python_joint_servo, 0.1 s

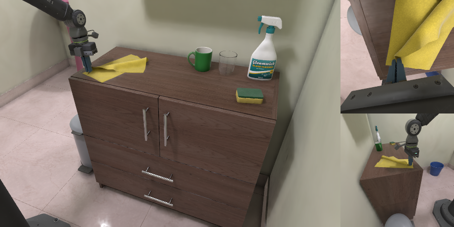R joints 13 45 84 -8 51 -16, 570 -148 535, -2 -10 -99, 14 -99 10, 2. Camera -261 -879 1042, 75 29 -59, 36 -93 0
arm.servo_j([0.222, 0.784, 1.462, -0.132, 0.897, -0.282])
arm.gripper.move(0.002)

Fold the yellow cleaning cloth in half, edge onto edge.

arm.servo_j([0.221, 0.784, 1.464, -0.132, 0.895, -0.280])
arm.gripper.move(0.018)
